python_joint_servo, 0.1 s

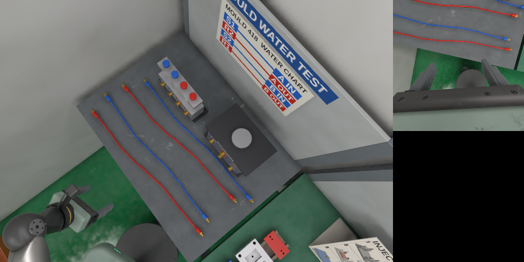R joints -93 -11 -42 102 -29 79 55, 375 214 380, 37 -12 -92, -2 -99 12, 85. Torso joints 445. Camera 579 -2 1137, 17 10 -98, 55 -84 1
arm.servo_j([-1.627, -0.187, -0.735, 1.782, -0.504, 1.374, 0.964])
arm.gripper.move(0.085)
torso.move(0.445)

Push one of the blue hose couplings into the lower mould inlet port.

arm.servo_j([-1.554, -0.235, -0.724, 1.905, -0.556, 1.311, 1.095])
arm.gripper.move(0.080)
